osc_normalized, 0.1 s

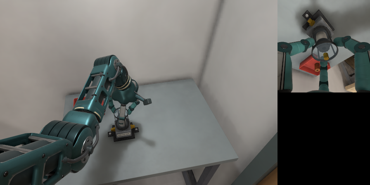R 463 -343 126, 1 18 -98, -3 98 18, 48, tips 0 -31 152, 28 16 152, -28 16 152. Base. Camera 13 -185 716, 63 -33 -71, -47 -88 -1

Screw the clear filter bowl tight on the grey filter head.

[0.000, 0.000, 0.000, 0.000, 0.000, -0.340, 0.55, 0.000, 0.000, 0.000, 0.000, 0.000, 0.000, 0.000, 0.000, 0.000, 0.000, 0.000, 0.000]
